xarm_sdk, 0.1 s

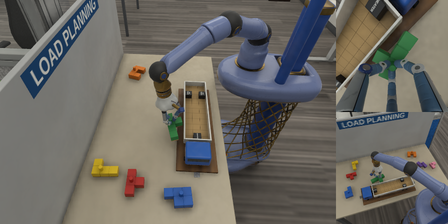R 472 414 98, -18 1 -98, 95 25 -17, 10, tips 0 -12 146, 12 7 146, -11 6 145. Base. Camera 452 1045 803, 4 -69 -72, -100 -6 1
arm.set_servo_cartesian([472.2, 414.1, 97.9, -170.0, -2.9, 104.1])
arm.set_gripper_position(59)
arm.move_thumb(0.0, -12.1, 146.0)
arm.move_index(12.0, 7.2, 146.0)
arm.move_middle(-11.1, 6.2, 145.5)
base.move(0.0, 0.0, 0.0)

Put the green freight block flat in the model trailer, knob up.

arm.set_servo_cartesian([468.3, 413.7, 130.0, -171.0, -2.3, 101.3])
arm.set_gripper_position(0)
arm.move_thumb(0.0, 2.7, 138.0)
arm.move_index(-6.9, -4.6, 133.8)
arm.move_middle(6.2, -3.1, 134.6)
base.move(-0.2, 0.0, 0.0)
